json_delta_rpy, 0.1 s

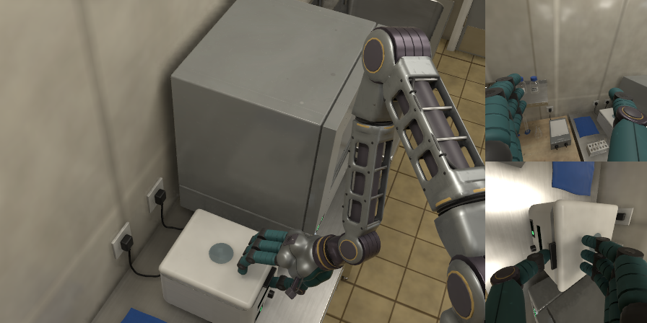R 241 -652 193, 45 -46 -76, 54 -54 64, 71, tips 0 -51 232, 37 48 235, 0 48 235, -37 48 235. L 582 1 821, 52 -85 -7, -85 -52 5, 202, tips 0 120 232, 37 -117 234, 0 -117 234, -37 -117 234. Camera 633 119 1572, -25 -63 -74, -94 34 3

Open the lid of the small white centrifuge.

{"right": {"position": {"x": -0.1, "y": -0.4, "z": 8.0}}}
